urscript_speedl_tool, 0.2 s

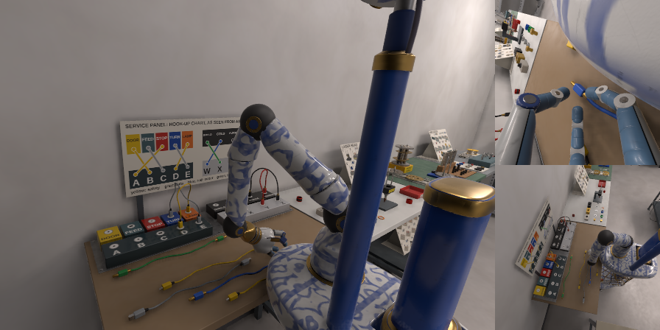R 154 572 822, 67 60 43, -52 80 -31, 27, tips 0 -22 147, 19 11 146, -19 11 146. Base. Camera 611, 2 30 95, 100 -6 0

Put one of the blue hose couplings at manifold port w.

speedl(in_tool([-0.006, 0.005, 0.078, -0.03, -0.03, -0.03]), a=5)
rq_move(205)
set_thumb([0.000, 0.000, 0.000])
set_index([0.000, 0.000, 0.000])
set_middle([0.000, 0.000, 0.000])
set_base([0.000, 0.000, 0.00])
